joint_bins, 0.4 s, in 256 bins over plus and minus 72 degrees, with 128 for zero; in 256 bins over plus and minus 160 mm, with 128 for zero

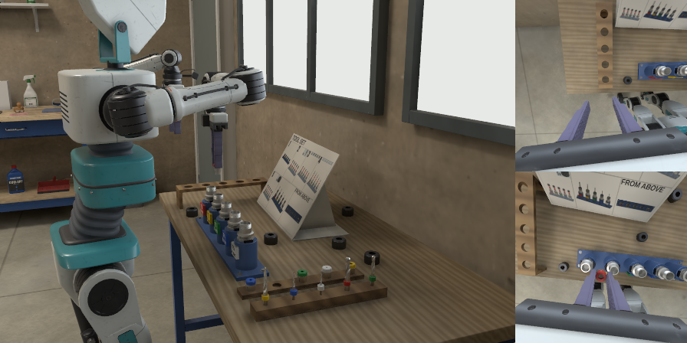R joints 98 -3 -92 85 -81 89 -82, 385 90 225, -1 -1 -100, -18 -98 1, 25. L joints 110 84 -90 115 101 -107 32, 350 409 294, 0 0 -100, -2 -100 0, 54. Torso joints 399. Base. Camera -201 -1365 580, 44 87 -24, 89 -45 -1

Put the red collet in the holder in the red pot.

123 113 124 112 125 124 127 1 128 128 128 128 128 128 128 108 128 128 128 128
